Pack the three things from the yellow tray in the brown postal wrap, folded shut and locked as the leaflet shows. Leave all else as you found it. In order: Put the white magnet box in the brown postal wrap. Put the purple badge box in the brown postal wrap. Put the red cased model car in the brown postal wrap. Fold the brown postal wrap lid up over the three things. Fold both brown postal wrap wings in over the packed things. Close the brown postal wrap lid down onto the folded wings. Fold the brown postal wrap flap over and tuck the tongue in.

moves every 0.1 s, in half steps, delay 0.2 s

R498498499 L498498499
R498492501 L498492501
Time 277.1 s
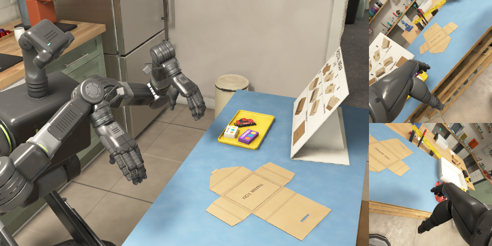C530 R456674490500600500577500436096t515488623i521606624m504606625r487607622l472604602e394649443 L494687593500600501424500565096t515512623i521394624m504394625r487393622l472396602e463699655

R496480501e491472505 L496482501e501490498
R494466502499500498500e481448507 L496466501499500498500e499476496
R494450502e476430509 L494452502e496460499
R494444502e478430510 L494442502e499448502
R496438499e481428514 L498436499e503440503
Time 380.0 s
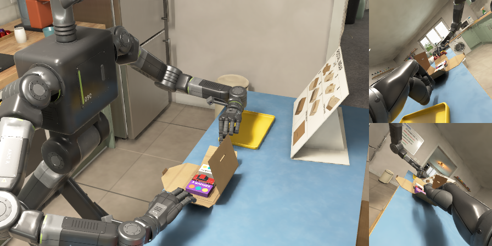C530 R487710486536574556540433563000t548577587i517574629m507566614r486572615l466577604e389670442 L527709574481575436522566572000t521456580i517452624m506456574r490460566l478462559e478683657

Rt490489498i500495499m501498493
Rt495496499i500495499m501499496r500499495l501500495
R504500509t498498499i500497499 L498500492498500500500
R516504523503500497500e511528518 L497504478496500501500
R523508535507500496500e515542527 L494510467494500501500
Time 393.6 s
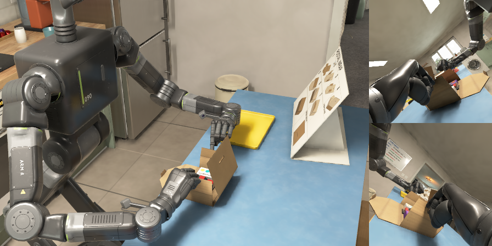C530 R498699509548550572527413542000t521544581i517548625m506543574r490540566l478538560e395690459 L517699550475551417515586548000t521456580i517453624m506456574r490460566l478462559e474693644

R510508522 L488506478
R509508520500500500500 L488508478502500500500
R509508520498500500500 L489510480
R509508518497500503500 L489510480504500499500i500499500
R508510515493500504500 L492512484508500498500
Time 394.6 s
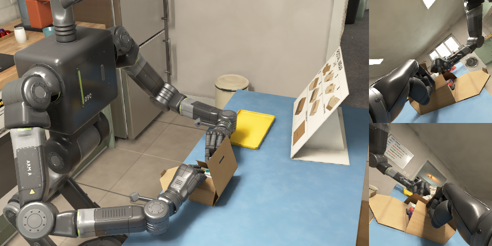C530 R502704519546555570530416546000t521544581i517548625m506543574r490540566l478538560e400692462 L513704541476556421516583553000t521456580i517451625m506456574r490460566l478462559e474695641

hold
Li500502499
L498500500
L498500499i500502499
Ri500501500 L498500499
Li500501500
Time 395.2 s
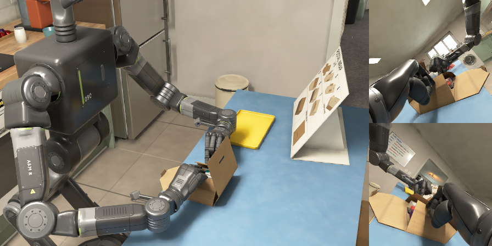C530 R503705519545557569531418548000t521544581i517547624m506543574r490540566l478538560e401692462 L513704540477558422518581555000t521456580i517453624m506456574r490460566l478462559e474694641

Ri500502501
Li500502499
Li500499500
R500498502i499502501 L498498499498500500500
R499494502501500498500 L497494495497500503500i500501500
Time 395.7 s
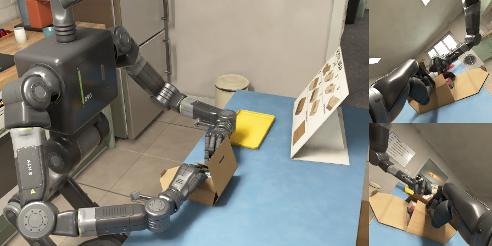C530 R503705519545557569531418548000t521544581i518547624m506543574r490540566l478538560e401692462 L513704540476558422518581555000t521456580i518454624m506456574r490460566l478462559e474695641

R499492502503500497500i499500500 L494492493495500503500i500499500
R498492500505500497500i500499500 L494490491494500501500i500501500
R498492500505500497500e500502502 L494492491494500501500i500498500
R499492502505500497500e500502502 L494492491494500501500i500498500
R499492502505500497500 L494492491494500501500i500497500
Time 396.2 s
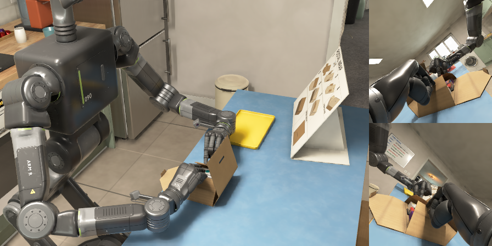C530 R503704519546555570530416546000t521544581i517548625m506543574r490540566l478538560e400692463 L512703539476555420516583553000t521456580i518455624m506456574r490460566l478462559e473695640

R500490502505500497500 L494492491494500501500
R500492500505500497500 L496492493494500501500
Li499498501
L500498498
hold
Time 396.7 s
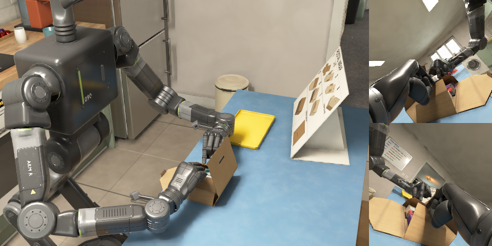C530 R503702520547550572527414542000t521544581i517548624m506543574r490540566l478538560e400693464 L510701537475551418515586549000t521456580i518455624m506456574r490460566l478462559e472697638

Li500498501
hold
L498498499
L497498497
R498500500 L495498495
R498500500498500500500 L495500495502498500500i499499500
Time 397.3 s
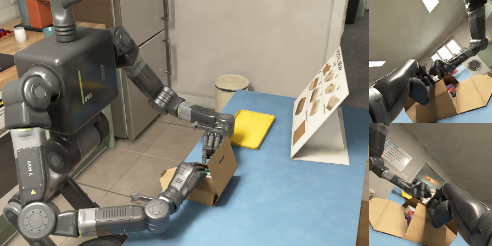C530 R503702520547550573527413542000t521544581i517548624m506543574r490540566l478538560e400693464 L511701536475550417515586548000t521456580i518453624m506456574r490460566l478462559e472697637

R499500502486500510500 L497500497516498496500
R501500504475500516500 L498502499529500491500
R500498502473500517500 L500498500531500490500i499497501
R500498498479500514500 L500496502525500492500
R499496496483500513500 L501496504519500493500e526474520
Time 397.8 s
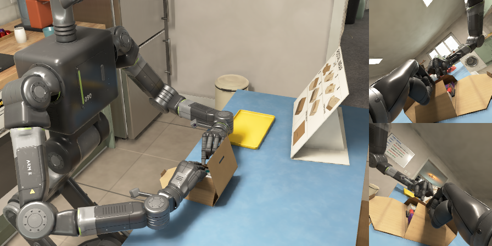C530 R502702520544558568532419549000t521544581i517548625m506543574r490540566l478538560e401690460 L510702536477559422517581556000t521456580i517454624m506456574r490460566l478462559e474695639

R497494497484500510500 L501496504517500494500i500499500
R498494499489500507500 L501496504511500495500i500501500
L500496502506500499500
hold
hold
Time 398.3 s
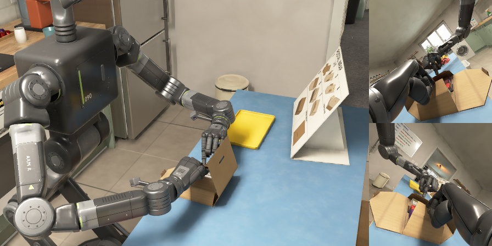C530 R502702519538572558539430560000t521544581i517548625m506543574r490540566l478538560e403682452 L510702537480572433521570569000t521456580i517453624m506456574r490460566l478462559e480689644

R494490483503500497500e492494492 L508490515496500501500
R488482468505500497500e481492488 L516480529494500501500
R483480457505500497500 L522478540492500502500
R479482458505500497500 L521482542492500502500i500501500
R479488456507500496500 L521488544492500502500
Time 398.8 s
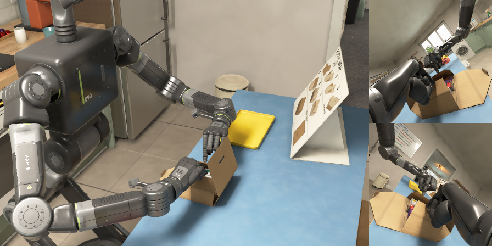C530 R501701516539571559538429559000t521544581i517548625m506543574r490540566l478538560e402681451 L512700539480571433521570568000t521456580i517451625m506456574r490460566l478462559e480689645

R479490458507500494500 L521490544494500501500
R480492460507500494500 L518492541492500502500
R483492463507500496500 L515492535492502502500
R489484482507500496500 L507486519493502504500
R498478499507500496500 L500478502493500504500
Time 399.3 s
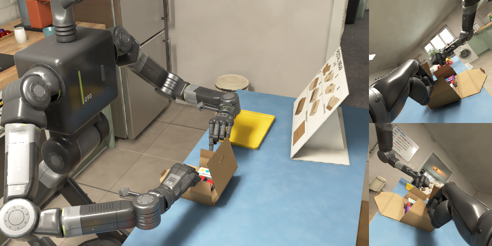C530 R496698505542566563536425555000t521544581i517548625m506543574r490540566l478538560e395681450 L517697550479566428519575563000t521456580i517453624m506456574r490460566l478462559e478688650

R501482506 L497482495
hold
R500496502 L500496500
hold
hold
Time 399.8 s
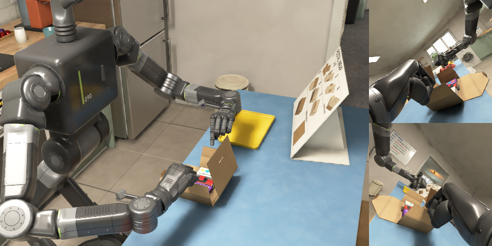C530 R496694503543562566534421552000t521544581i517548625m506543574r490540566l478538560e393682450 L518694551478562425518578560000t521456580i517453624m506456574r490460566l478462559e478688650

hold
R501504504e502498500 L498506499
R501510506e505502503 L498512499
R501514506e503504503 L496514499
R499512504 L498512499
R499510502 L498510499
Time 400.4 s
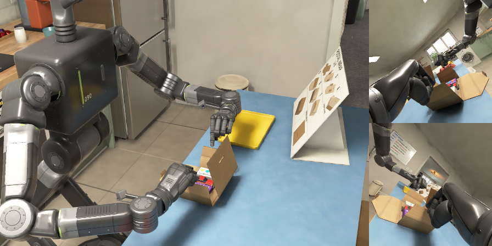C530 R496695504543562566534421552000t521544581i517548625m506543574r490540566l478538560e394681450 L518695551477562425518578560000t521456580i517453624m506456574r490460566l478462559e477688649

R500510502 L498508499
hold
L500502500
hold
hold
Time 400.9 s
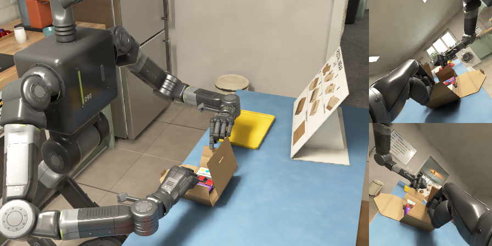C530 R496698505543562566534421552000t521544581i517549625m506543574r490540566l478538560e394683451 L517697551477562425518578560000t521456580i517453624m506456574r490460566l478462559e477689649

Ri500498499
hold
Ri501497499
L500494500
Ri501496499 L500490500
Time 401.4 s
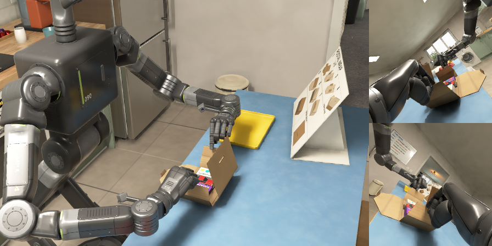C530 R496698505543562566534421552000t521544581i517549625m506543574r490540566l478538560e394683451 L517697551477562425518578560000t521456580i517453624m506456574r490460566l478462559e477689649

L500488502
Ri500498499 L500490502
L501494504
L501498504
R498500500 L501502504
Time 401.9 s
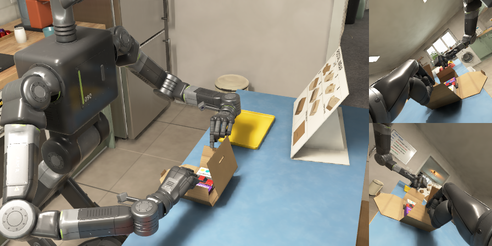C530 R496698505543562566534421552000t521544581i518546624m506543574r490540566l478538560e394683451 L517696551478563425518578560000t521456580i517453624m506456574r490460566l478462559e477689649

Ri500499500 L500506500
L500508498e500498500
Ri499501500 L500508498e500498500
Ri499502500
hold
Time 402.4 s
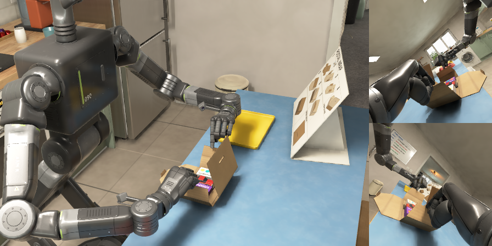C530 R496698505543562566534421552000t521544581i518546624m506543574r490540566l478538560e394683451 L518697551477562425518578560000t521456580i517453624m506456574r490460566l478462559e477689649

Ri499500500
Ri499500500
Ri500499500
Ri500497499
R503500503 L500496500
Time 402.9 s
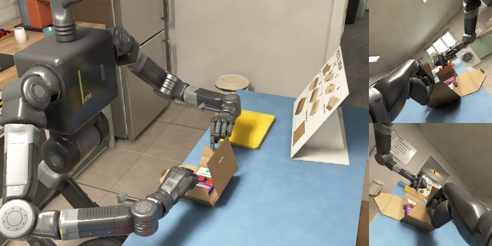C530 R496698505543562566534421552000t521544581i517549625m506543574r490540566l478538560e394682451 L518697551477562425518578560000t521456580i517453624m506456574r490460566l478462559e477688649

R504502509i500498499 L500494500
R507504513i500498499 L500492502
R507504513 L500492502
R507504513i500497499 L502492501
R507504513i500499500 L502492500
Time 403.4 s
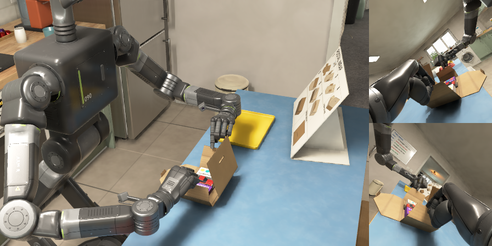C530 R497698506543562566534422552000t521544581i517547624m506543574r490540566l478538560e395683452 L518697552477562425518578560000t521456580i517453624m506456574r490460566l478462559e477688649

R505504513 L500494502
R505504513498500500500i500501501 L500494502
R505506513496500501500i500502501
R505508513495500503500 L498494500
R505508511491500506500 L498496500
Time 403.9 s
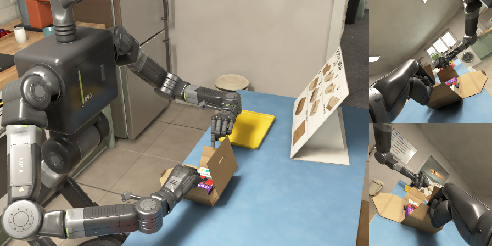C530 R498700509543562566534422552000t521544581i517546624m506543574r490540566l478538560e396684453 L518695552477562425518578560000t521456580i517453624m506456574r490460566l478462559e478688650

R505508511489500507500
R505508511489500507500
R505510511489500507500
R504512509487500507500t500500499
R504512507488500509500
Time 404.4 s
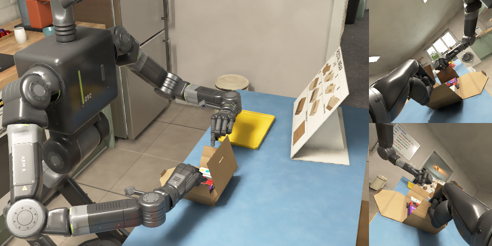C530 R500702512540568561537427557000t521544581i518548625m506544574r490540566l478538560e399683452 L518695552477562425518578560000t521456580i517453624m506456574r490460566l478462559e478688650

R502510508488500509500m500500501e516476482
R501510506486500510500e516476482
R501510506487500507500e515480486
R501512504489500507500i500498499
R500514502489500507500
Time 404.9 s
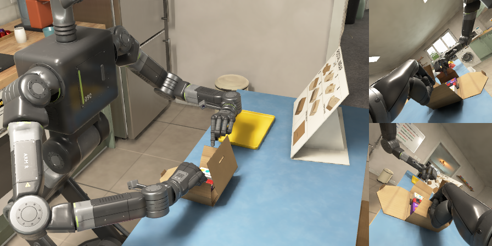C530 R500705514535577553542437565000t521544580i517549625m506544574r490540566l478538560e403678448 L518695552477562425518578560000t521456580i517453624m506456574r490460566l478462559e478688650

R500516502489500507500i500497499
R500512502493500506500t500499501i500497499
Ri501494498
R500504502500500500500i500496499
R500504502i500498499
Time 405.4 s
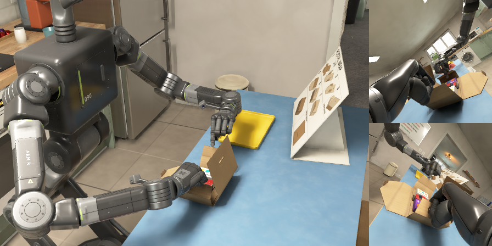C530 R501707514530584545546446570000t521544580i517551625m506544575r490540566l478538560e406674446 L518695552477562425518578560000t521456580i517453624m506456574r490460566l478462559e478688650

Ri500496499
hold
Ri500495498
hold
R498502500500500500500t500501500i501495498 L500500502
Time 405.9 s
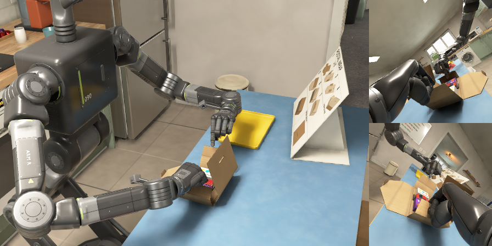C530 R501708514530584545546446571000t521544580i517550625m506544575r490540566l478538560e406674446 L518695552477562425518578560000t521456580i517453624m506456574r490460566l478462559e478688650

R498504500497500503500i500498500 L501502506
R498506500493500506500 L504504509
R496506501491500506500 L505504511
R496508499491500506500i500496498 L503504512
R495508497491500506500i501494498 L500506506
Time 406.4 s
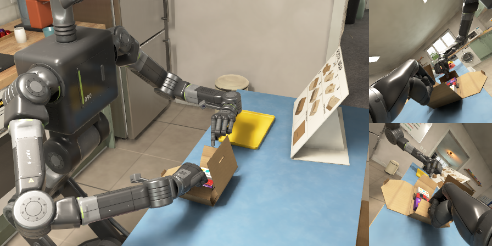C530 R500708513528586543547449572000t521544580i517550625m506544575r490540566l478538560e407673445 L518695553478562425518578560000t521456580i517453624m506456574r490460566l478462559e478688650

R495508497491500506500i501494498 L498510500
R496508499491498506500i501494498 L497510497
R498506499493498504500t501500500 L497510497
R498502499497500503500
Li500499500
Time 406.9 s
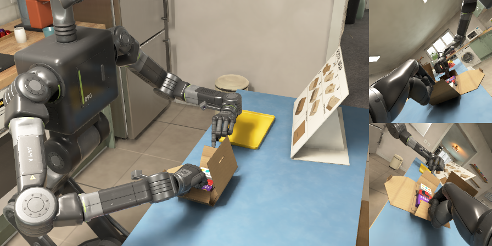C530 R500710512524590536549457576000t521544580i518545624m506544575r490540566l478538560e409670444 L519697554477562425518578560000t521456580i517453624m506456574r490460566l478462559e477688650

Ri500499499
hold
Li500498501
Ri500501501
Ri500502501 Li499497501
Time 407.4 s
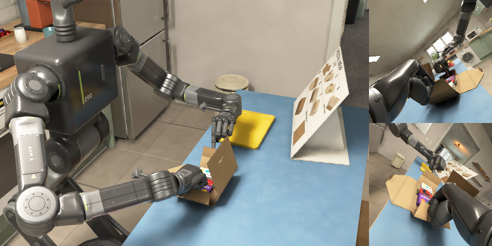C530 R499711512522591534550459576000t522544580i518543622m506544575r490540566l478538560e409669444 L519698554477562425518578560000t521456580i517453624m506456574r490460566l478462559e477688650

Rt499500500i500502501 Li499499500
Ri499503501
Ri499502501 Li500501500
Ri499502501
hold
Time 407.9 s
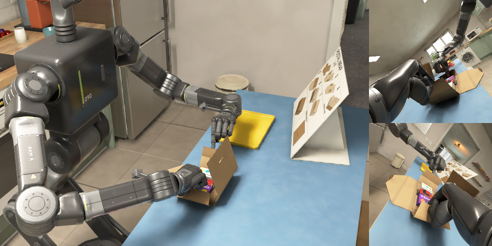C530 R499711512522591534550459576000t521544580i518546624m506544575r490540566l478538560e409669444 L519698554477562425518578560000t521456580i517450625m506456574r490460566l478462559e477688650

Rt500500501 Li500502499
R500490500501500498500 L500492498496500501500
R500476500505500495500 L498482499494500501500i500503499
R500464498511500493500 L494480491492500502500i500499501
R498458499513500493500 L492484484492500502500i500501500
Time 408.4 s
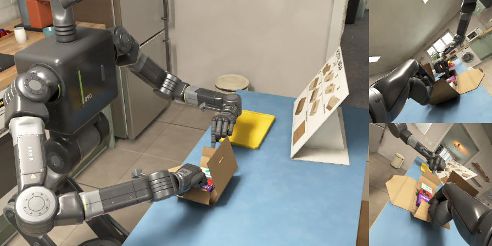C530 R499710512523591535550458576000t521544580i517547624m506544575r490540566l478538560e409669444 L519697554477561424518579559000t521456580i517452624m506456574r490460566l478462559e477689650

R498454499512498491500 L488492476490500502500i500501500
R498454499512498491500 L485500473490500502500
R494460491512500491500 L486508477492500502500e494512485
R489468482513500493500 L489514482494500501500
R485476475511500493500 L493518487496500501500
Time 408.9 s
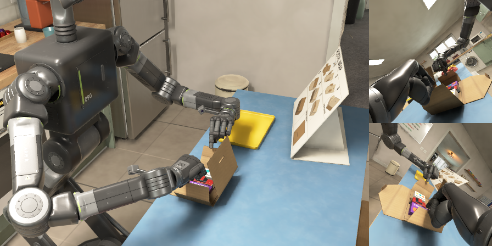C530 R499699512529585544546448572000t521544581i517547624m506544575r490540566l478538560e406669443 L516695549476555420516583553000t521456580i517453624m506456574r490460566l478462559e475691647

R485478473511500493500e474498494 L493520489497500503500
R485484473509500494500 L494514491496500501500
R487492472509500494500 L493508489
R485500475509500496500 L493504489
R487500472507500496500 L493504489
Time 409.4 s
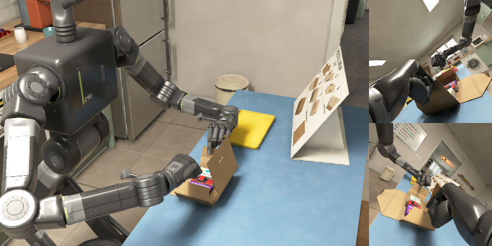C530 R496694506534579551543439567000t521544581i517547624m506544575r490540566l478538560e399669442 L515699545475552418515585550000t521456580i517453624m506456574r490460566l478462559e474694643

R487500472507500496500 L493502489
R487500474507500494500 L493502487
R488506478507500496500 L495502487502500500500
R489510480507500496500 L495504487
R489512482505500497500 L495504489504500499500
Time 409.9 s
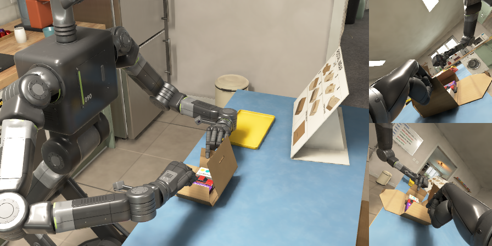C530 R494694499537574556540433562000t521544581i517547624m506544575r490540566l478538560e394671443 L513700542475552418515585550000t521456580i517453624m506456574r490460566l478462559e473695642

R490514484505500497500 L493506489508500498500
R494508491503500497500 L497506495517500494500
L500508498527500491500
R500498500 L501510504533500490500
L503512505534500489500e531464525
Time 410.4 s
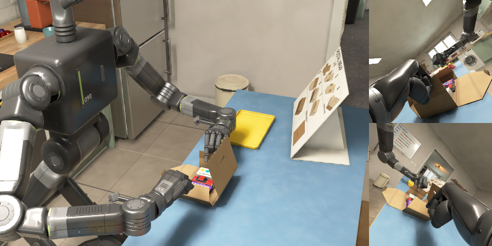C530 R491697496539571559539429559000t521544581i517547624m506544575r490540566l478538560e390674444 L512702540477559423518580557000t521456580i517452625m506456574r490460566l478462559e475694641

L503510505525500492500e525472518
Lt501500500e513486509
hold
L500504500
hold
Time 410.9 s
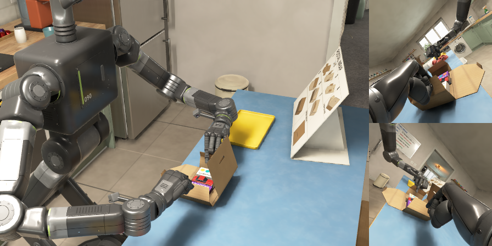C530 R491697496539571559539429559000t521544581i517547624m506544575r490540566l478538560e390674444 L513704541481575436522566571000t521456580i517451625m506456574r490460566l478462559e481688646

L498504500504500499500
L499508502516500496500
L501512504527500491500i500502499
L501514506529500491500
L501516506527500491500
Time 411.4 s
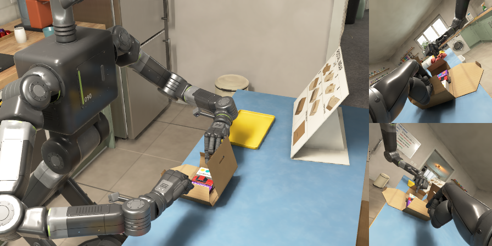C530 R491697496539571559539429559000t521544581i517547624m506544575r490540566l478538560e390674444 L513705541482579441524561576000t521456580i517451625m506456574r490460566l478462559e482687647

L501516506525500492500t500499500i500501500
L501516506525500494500i500499500
L501516506523500494500i500499500
L501516506521500493500i500501500
L501516506521500493500i500499500
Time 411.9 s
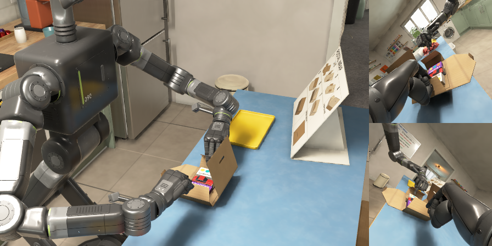C530 R492697496539571559539429559000t521544581i517547624m506544575r490540566l478538560e390674444 L514709544488591461527541587000t521457581i517452625m506456574r490460566l478462559e488681648

L501514506517500496500t500498500i500500499
L500508502512500497500i500501499
Li500503499
Li500501500
Li500500501
